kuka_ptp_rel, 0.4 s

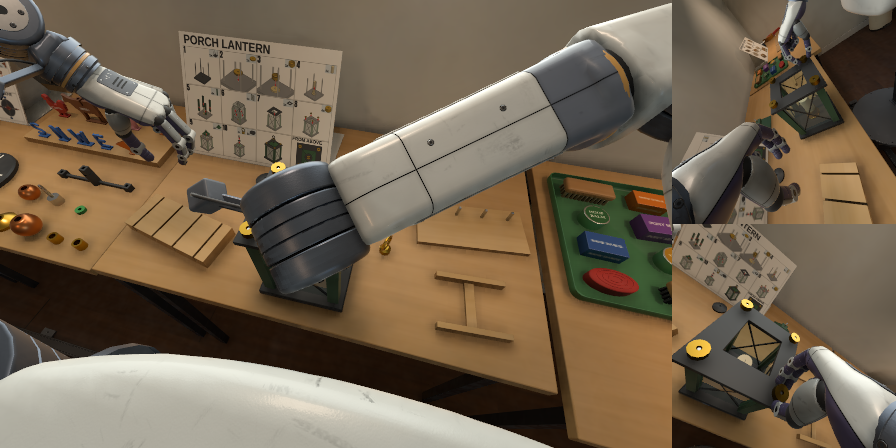R joints 107 -1 -93 127 74 -101 131, 331 74 985, 0 1 -100, 100 -8 0, 21, tips 13 27 125, 23 63 125, 6 63 125, -10 42 57, -22 41 52. L joints 82 87 -73 103 124 -80 -60, 425 393 1003, 0 0 -100, -25 97 0, 44, tips 15 -17 124, 24 -77 125, 6 -76 125, -10 -40 66, -21 -39 59. Torso joints 647. Base. Head 14 55. Camera 120 16 1348, 56 14 -82, 24 -97 0

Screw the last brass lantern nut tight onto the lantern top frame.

R: PTP_REL {A1 1.48, A2 -1.76, A3 -0.60, A4 -2.13, A5 3.67, A6 -0.88, A7 4.60}
R: GRIP(31.9)
R: SET_thumb({thumb_x 0.6, thumb_y -7.3, thumb_z 0.3})
R: SET_index({index_x 0.1, index_y 6.3, index_z -0.2})
R: SET_middle({middle_x 0.0, middle_y 9.4, middle_z 1.0})
R: SET_ring({ring_x -1.2, ring_y -0.8, ring_z 4.4})
R: SET_little({little_x -0.3, little_y -2.0, little_z 2.8})
L: PTP_REL {A1 0.00, A2 0.13, A3 0.01, A4 0.11, A5 0.04, A6 0.03, A7 -0.03}
L: GRIP(43.7)
